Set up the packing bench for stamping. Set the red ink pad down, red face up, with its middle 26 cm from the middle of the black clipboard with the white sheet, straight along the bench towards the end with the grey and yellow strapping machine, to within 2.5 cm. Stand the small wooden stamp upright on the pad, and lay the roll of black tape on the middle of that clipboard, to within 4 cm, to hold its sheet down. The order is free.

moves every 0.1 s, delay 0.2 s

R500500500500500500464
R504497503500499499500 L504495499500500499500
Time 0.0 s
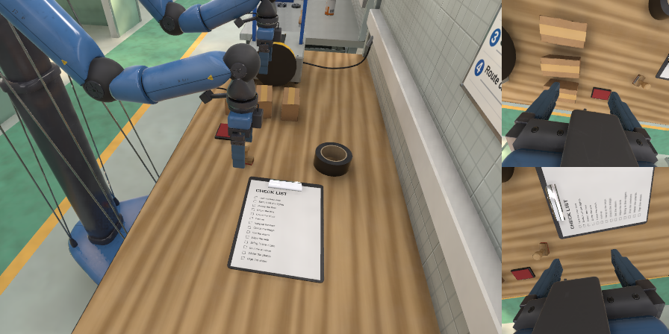C543 R498628402500600500482500402094e420585415 L516617503500600500482500402094e442583518

R510493507499497496500 L510487498500500498500
R519488513499495493500 L518477497499500497500
R527482520499493490500 L527468495499500496500
R534478524499491488500 L532460494499500495500
R537476526500489487500 L533456494499501494500
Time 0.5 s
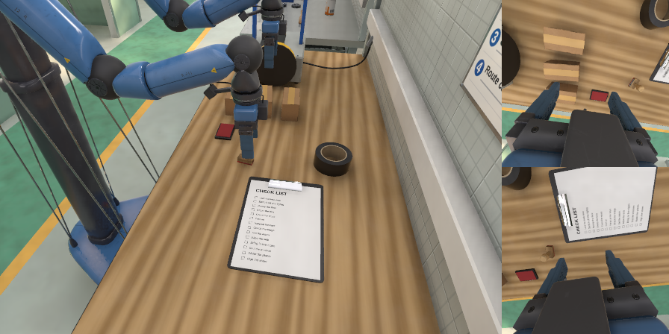C543 R506623407510600499489500401060e423583417 L524607502504600499482500402094e448577517

R538475527500489487500 L534456494499501494500
R537475528500490486500 L534456494499500494500
R537475528501490486500 L533456494499500494500
R537474528502489486500 L531458494499500494500
R538474529503489486500 L527465495499500495500
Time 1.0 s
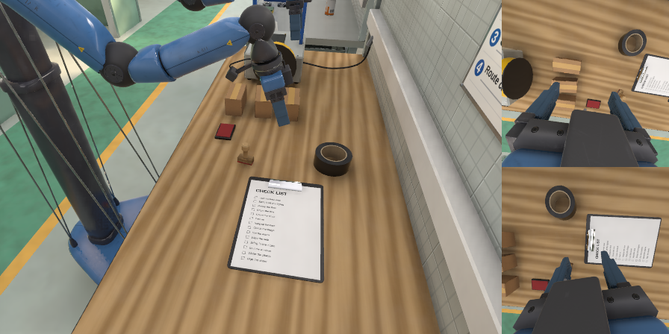C543 R527610422534594503509500400058e430577422 L543583498515599497481500402094e463559514

R537474528503490486500 L519475497500501497500
R537474529504490486500 L511486498500501498500
R537473529504489487500 L504494499
R535474528504490487500
R533475527505490488500
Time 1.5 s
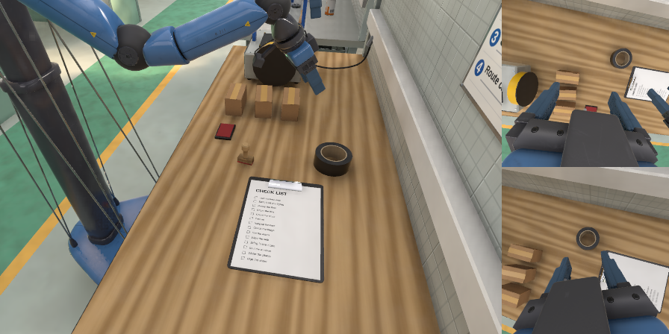C543 R548595438555582517529500404058e439568425 L552571496520598496480500402094e469548513

R527480522504492490500
R519485515503495493500
R510492508502497496500
hold
R500499500
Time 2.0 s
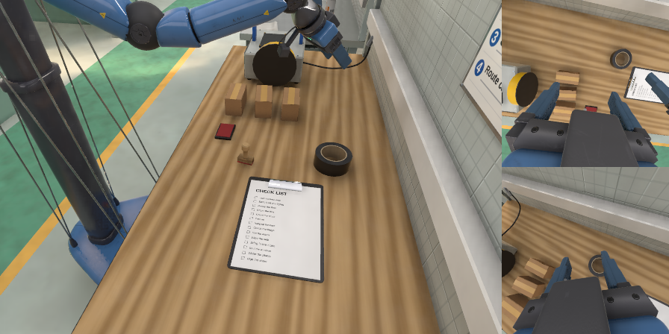C543 R561586448564572528541500409058e445560427 L552571496520598496480500402094e469548513

hold
R499500500
R499502500 L500501500
R500505500e499506499 L500504500e500505500
R500509500e500510499 L500509500e500511500
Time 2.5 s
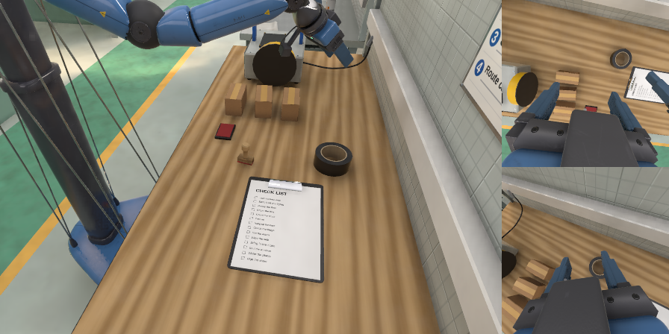C543 R561586448564571529541500409058e445559427 L552571496520598496480500402094e469548513

R500513500e500515499 L500513500e500515500
R500516500e499518499 L500516500e500518500
R500521500e499521499 L500521500e499521500
R500525500e499523499 L500524500e499524500
R499528500e498524499 L499528500e498526500
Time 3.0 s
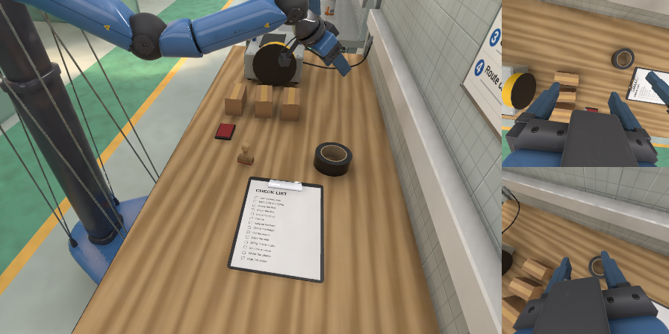C543 R561593448564571529541500409058e445565427 L552579496520598496480500402094e469554513

R499524500e499523499 L499525500e499524500
R500521500e500522499 L500522500e499522500
R500520500e500521499 L500520500e500521500
R500521500e500522499 L499520500e500522500
R500520500e500522499 L499520500e500522500
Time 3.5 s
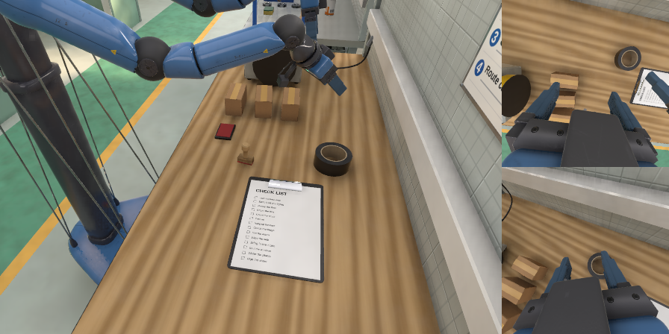C543 R561609448564571529541500409058e445580427 L552594496520598496480500402094e469570513

R499521500e499522499 L500521500e500522500
R499521500e499522499 L500521500e499522500
R500522500e500522499 L499522500e499522500
R500521500e500522499 L499522500e499523500
R500520500e500522499 L500521500e500522500
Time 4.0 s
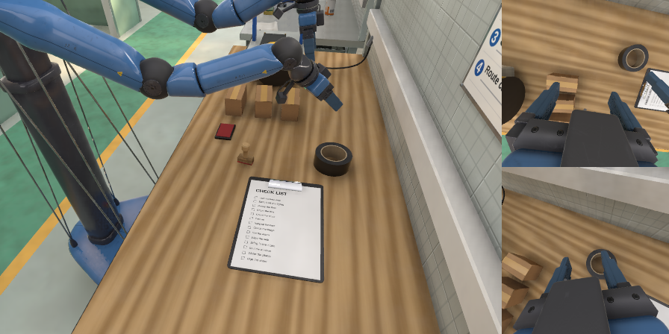C543 R561621448564571529541500409058e445592427 L552606496520598496480500402094e469582513

R500521500e500522499 L500521500e500522500
R500522500e499523499 L500522500e500523500
R499521500e499522499 L500521500e500522500
R499521500e499522499 L499521500e500522500
R500521500e500522500 L499521500e500522500
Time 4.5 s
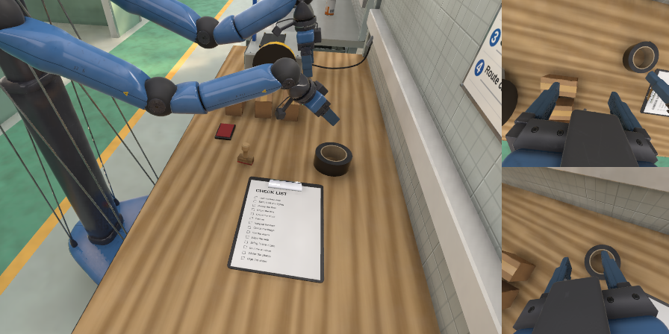C543 R561633448564571529541500409058e445605427 L552618496520598496480500402094e469594513

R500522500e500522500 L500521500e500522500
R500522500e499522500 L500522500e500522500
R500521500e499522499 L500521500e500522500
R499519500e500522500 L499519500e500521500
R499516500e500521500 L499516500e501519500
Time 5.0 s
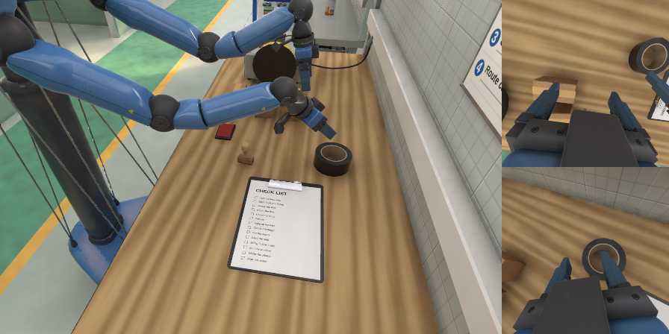C543 R561644448564571529541500409058e445614427 L552629496520598496480500402094e469604513

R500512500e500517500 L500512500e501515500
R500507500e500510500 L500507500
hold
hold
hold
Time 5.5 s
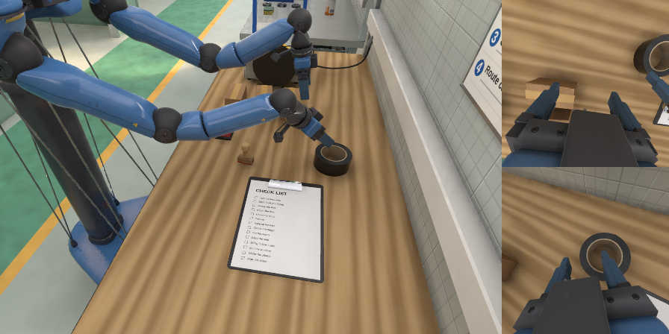C543 R562651448564571529541500409058e445624427 L552636496520598496480500402094e469613513

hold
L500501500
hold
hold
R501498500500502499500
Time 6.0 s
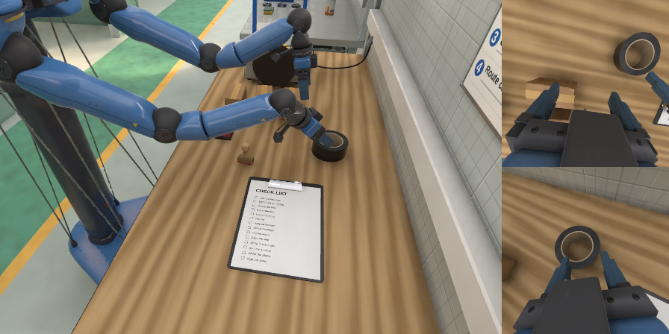C543 R561651448564571529541500409058e445624427 L552636496520598496480500402094e469613513

R502495499500506499500
R503492498500510500500
R505489497500513500500
R506487497500515500500
R506487497500516500500
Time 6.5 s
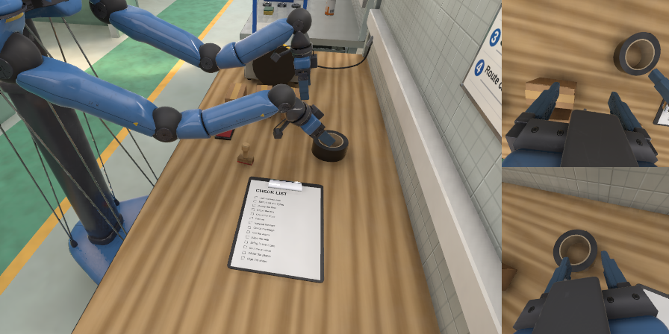C543 R563648447567571522531500405058e445624428 L552636496520598496480500402094e469613513

R505487497500516500500
R504488497500514500500
R503491497500511500500
R502494499500507500500
R501497500500504500500
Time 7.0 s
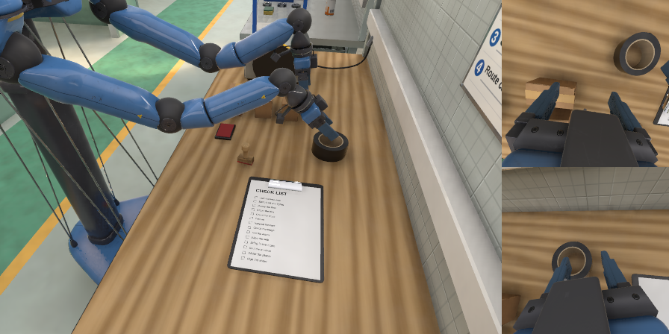C543 R566641445571571501502500400058e447619434 L552636496520598496480500402094e469613513

R500499499
hold
hold
L499500500
R500505500e500506500 L499505500e499506500
R500513500e500514500 L500513500e500514500
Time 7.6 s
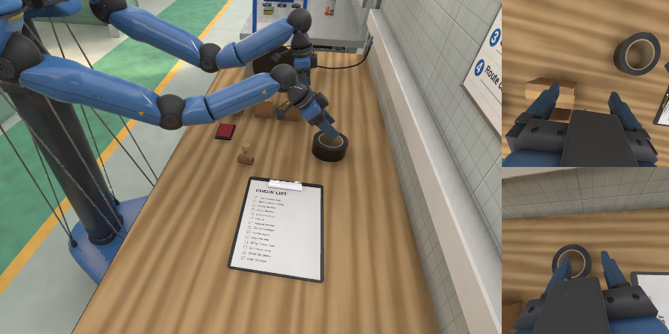C543 R566640445571571499498500400058e448618435 L552636496520598496480500402094e469613513

R500520500e500520500 L500520500e500520500
R500520500e500521500 L501520500e500521500
R500516500e500517500 L500516500e500517500
R499508500e500509500 L499508500
R499501500
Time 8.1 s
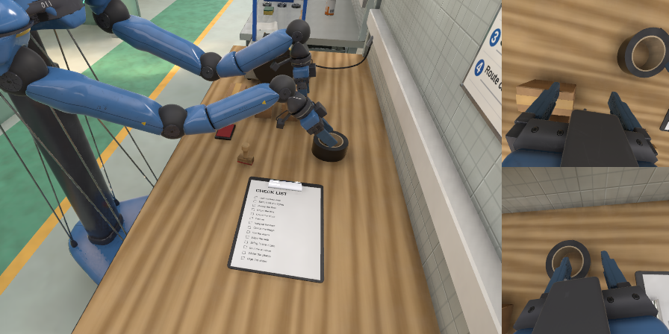C543 R566649445571571499498500400058e448626435 L552645496520598496480500402094e469621513

hold
hold
R500501500 L500501500
L501501500500500500464
R498500494500501500500 L503501496499500498500
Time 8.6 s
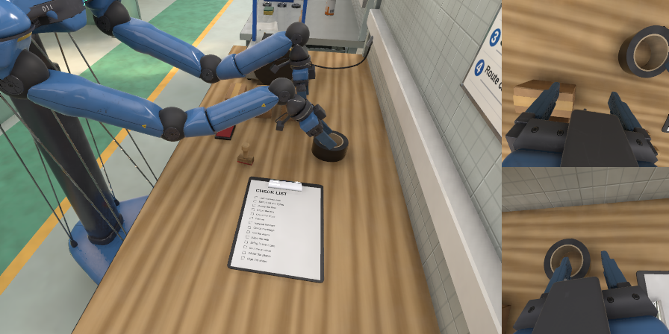C543 R566650445571571499498500400058e448628435 L552646496520598496480500402094e469623513

R494499485500502500500 L506501491499500495500
R490500472500504500500 L510502483499500491500
R487499460500506500500 L515504475498500488500
R485500452500508500500 L519505471497500485500
R484500450500508500500 L521505468497500484500
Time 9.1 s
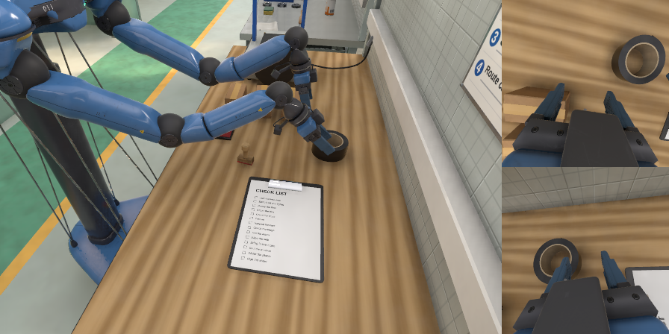C543 R562650433570571494492500400058e445634430 L557648489532595494480500402062e467625510

R483500449500508500500 L521505468497500484500
R483500449500508500500 L520504469497500484500
R483500449500509500500 L517504475498500486500
R483500448499509500500 L513502480498501489500
R483500449499508500500 L508501487498500493500
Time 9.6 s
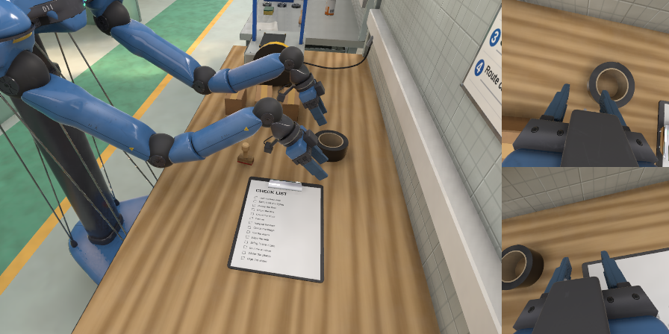C543 R553651408569571485478500402058e440641421 L566650473555583489480500402058e463629504

R483500449500508500500 L504501494499500496500
R483499449500509500500 L501500498
R482500449500509500500 L500500499500500499500
R482500449500508500500 L500499500
R483499448500508500500
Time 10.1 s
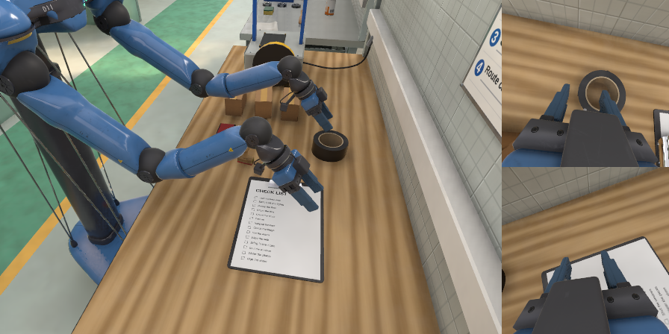C543 R542651377565571473461500408058e434646408 L570651468563577487480500402058e462631502

R483499448500509500500
R483499449500509500500
R483500451499508500500
R483500453499507500500
R486499462500506500500
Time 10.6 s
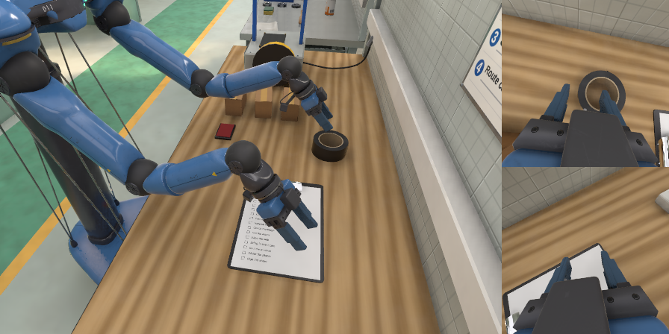C543 R533651351561571464448501414058e432646399 L570651468563577487480500402058e462631502

R491499474500505500500
R495499486
hold
hold
R500500500
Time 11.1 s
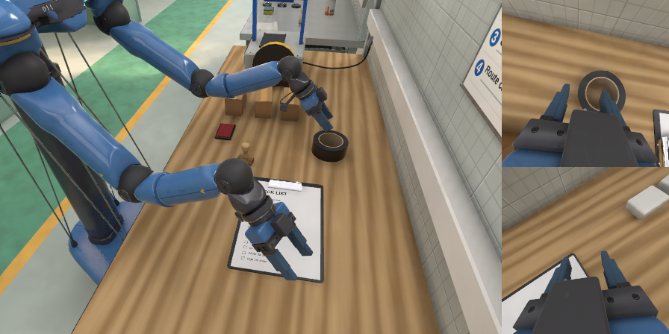C543 R527650336558570459442500419058e430645392 L570651468563577487480500402058e462631502

hold
L500502500
L503507500
L505513499
L508520499
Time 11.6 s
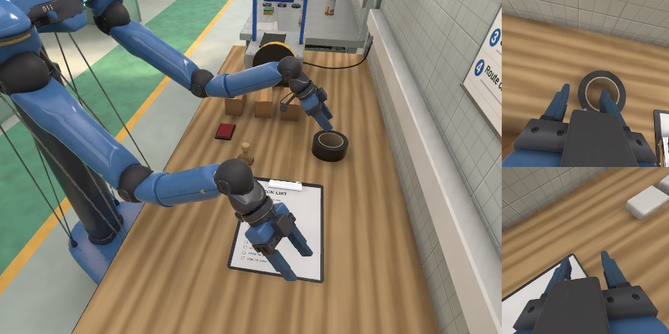C543 R527650336558570459442500419058e430645392 L570652468563577487480500402058e462631502

L510524498
L509521499
L506516499500500500484
L504512499
L503509499
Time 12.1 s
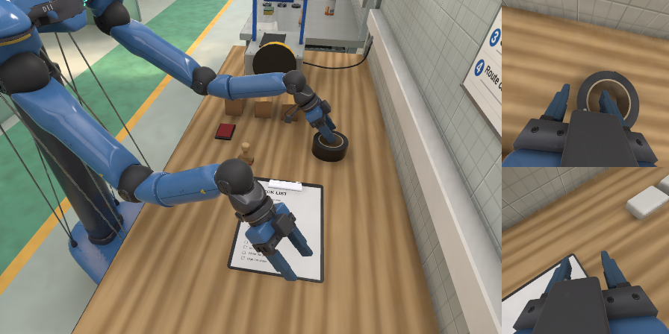C543 R528651336558570459442500419058e430645392 L575664467563577487480500402058e463628502

hold
hold
hold
L500500500500500500460
L500500500500500500460
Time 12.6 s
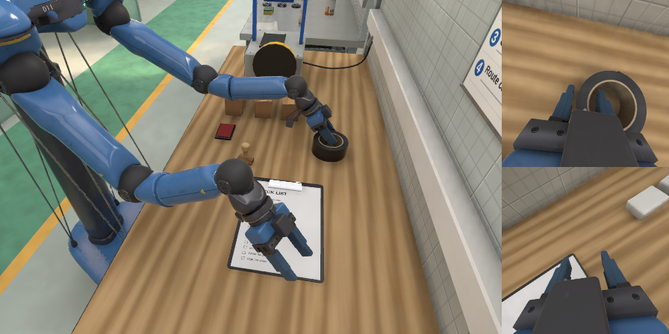C543 R528651336558570459442500419058e430645392 L576666467563577487480500402042e464627502

L500500501500500500471
hold
L500498500
L500493500
L500486500
L500477500
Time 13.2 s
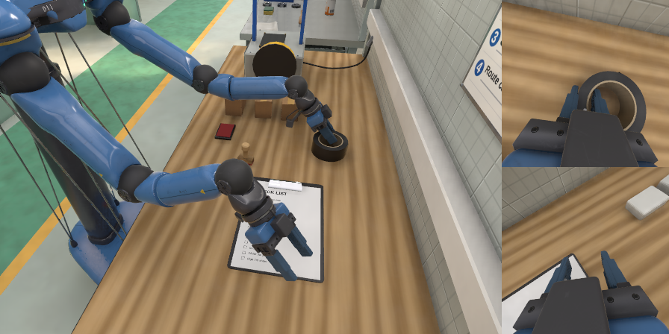C543 R528651336558570459442500419058e430645392 L576665467563577488480500402027e464627502

L499472500
L499476500
L499483500
L500491500
hold
